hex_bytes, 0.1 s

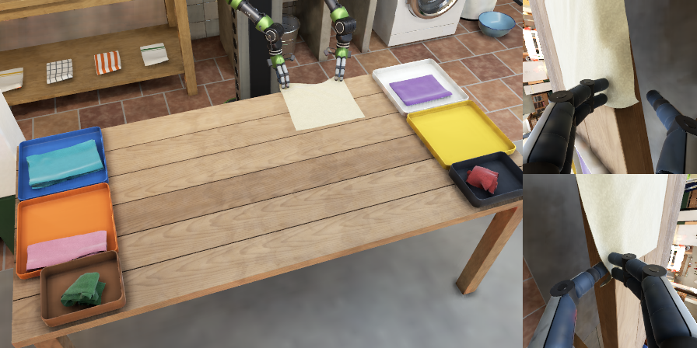R 99 1381 1793, 28 61 -74, 22 -79 -57, 0, tips 0 -9 146, 12 6 147, -12 7 147. L 355 1387 1852, -13 61 -78, 11 79 60, 52, tips 0 59 146, 12 -10 147, -12 -10 147. Base. Camera 1393, 0 74 67, 100 0 0

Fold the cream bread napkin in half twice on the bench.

7FF81380F800800800FFF8008008008008008008008008007FF7F980980080080098A800800800800800800800800800800800800
